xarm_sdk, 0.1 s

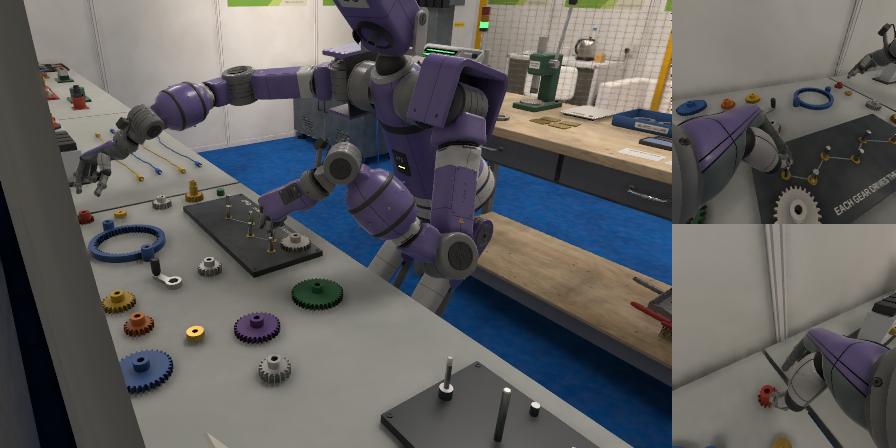R 718 -406 74, 44 36 -82, 64 -77 1, 23, tips 15 20 124, 15 73 126, 6 43 75, -10 40 66. L 445 43 84, -7 -55 -83, -99 12 0, 0, tips 15 -40 124, 17 -52 126, 7 -44 71, -10 -40 63. Camera 898 915 539, -53 -74 -42, -82 58 1
right.set_servo_cartesian([718.1, -405.5, 73.9, 179.6, -35.0, 39.8])
right.set_gripper_position(204)
right.move_thumb(15.2, 20.1, 124.2)
right.move_index(15.0, 73.2, 125.6)
right.move_middle(6.1, 43.1, 74.6)
right.move_ring(-9.8, 40.3, 66.0)
left.set_servo_cartesian([445.4, 43.0, 84.1, 180.0, -33.8, -96.7])
left.set_gripper_position(0)
left.move_thumb(14.8, -40.1, 124.2)
left.move_index(16.7, -51.6, 125.6)
left.move_middle(6.6, -43.7, 71.4)
left.move_ring(-10.2, -40.4, 63.0)

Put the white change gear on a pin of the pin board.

right.set_servo_cartesian([718.2, -405.4, 73.7, 179.6, -35.0, 39.8])
right.set_gripper_position(202)
right.move_thumb(15.3, 20.1, 124.2)
right.move_index(14.7, 73.3, 125.6)
right.move_middle(6.1, 43.2, 74.8)
right.move_ring(-9.8, 40.3, 65.9)
left.set_servo_cartesian([433.4, 55.7, 89.0, 180.0, -33.8, -101.3])
left.set_gripper_position(98)
left.move_thumb(14.8, -24.9, 124.7)
left.move_index(15.2, -68.6, 126.1)
left.move_middle(6.6, -43.7, 74.0)
left.move_ring(-10.2, -40.4, 65.6)
